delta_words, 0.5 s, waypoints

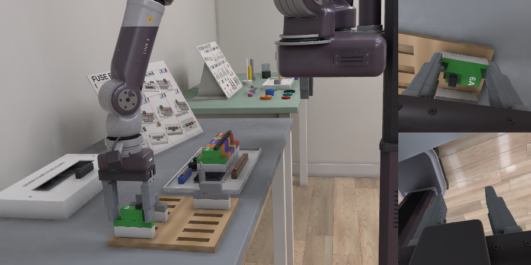R 354 295 1774, 0 100 0, 40 0 92, 58. L -151 364 924, 0 100 0, -97 0 25, 62. Base. Camera 427, -1 22 97, 100 6 0

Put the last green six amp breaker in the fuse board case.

R right 0 L right 0 tipaway 0 close 28 B500500500
